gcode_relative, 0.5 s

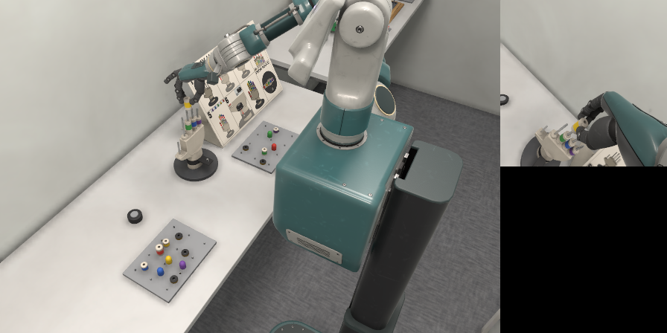R 569 -253 1059, 17 4 -98, 96 21 17, 12, tips 15 40 123, 22 68 128, 3 66 128, -16 134 108, -35 118 92. Base. Camera -84 523 1809, 35 -60 -71, -86 -50 0

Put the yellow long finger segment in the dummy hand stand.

G91 G1 X12.1 Y10.8 Z-18.5 A0.0 B0.0 C0.0 S0.0
